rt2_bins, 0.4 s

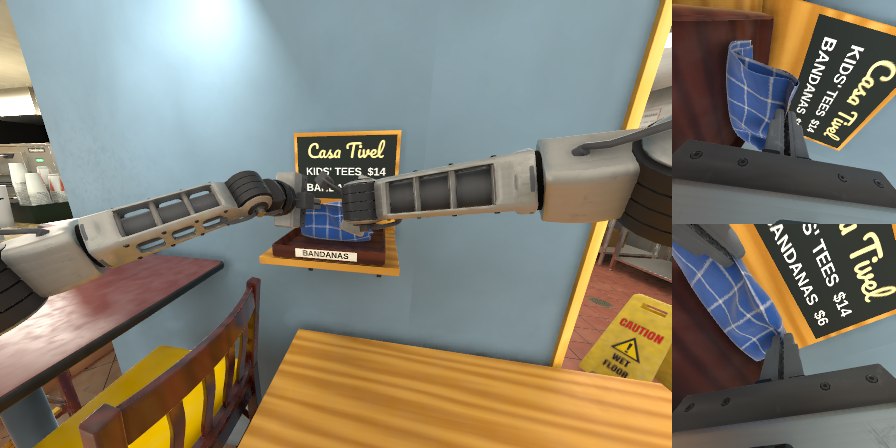R 670 -36 504, 97 -5 -23, 20 -34 92, 3. L 683 74 512, 88 -41 -23, 23 -5 97, 3. Base. Head 2 15. Camera 133 3 608, 97 3 -26, 3 -100 0

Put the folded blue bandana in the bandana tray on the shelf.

0 115 130 116 132 143 130 241 110 131 114 130 142 132 242 128 128 128 128 128
